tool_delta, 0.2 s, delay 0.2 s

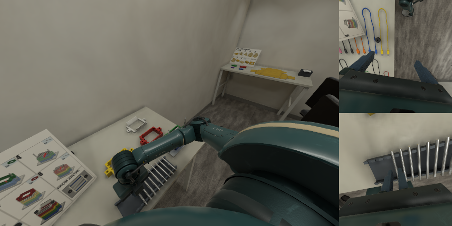R -132 528 173, 0 100 0, 68 0 74, 14. L -431 354 -274, 0 100 0, 58 0 -81, 110. Base. Head -36 37. Camera 581, 0 61 80, 100 0 0

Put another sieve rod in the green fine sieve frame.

R498502520500500499500 B500500500
